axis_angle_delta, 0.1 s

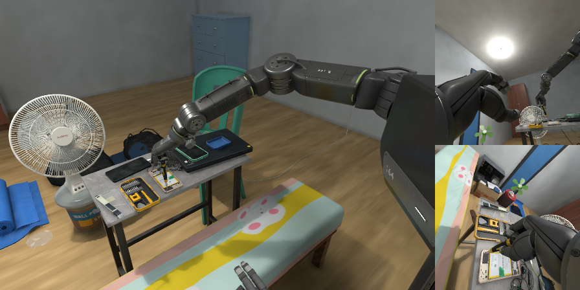R 679 -273 102, 3 -4 -100, 98 22 2, 6, tips 12 30 104, 20 48 105, 5 49 105, -8 36 46, -19 35 42. L 399 83 110, 53 -82 -19, -42 -7 -90, 41, tips 12 -13 105, 20 -66 106, 5 -66 105, -8 -34 55, -18 -33 50. Camera 416 414 602, 11 -86 -50, -99 -12 0

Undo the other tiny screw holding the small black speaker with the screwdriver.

right position: 0.1 0.1 0.2; rotation: 0.00 -0.03 -1.00 27.0; gripper: 0.0; thumb: 0.2 1.8 -0.7; index: -0.2 -0.8 -0.3; middle: 0.0 -1.0 -0.5; ring: 0.0 -0.1 0.1; little: 0.0 0.0 0.0
left position: 0.0 0.0 0.0; rotation: 0.98 0.15 -0.13 0.1; thumb: 0.0 0.0 0.0; ring: 0.0 0.0 0.0; little: 0.0 0.0 -0.1
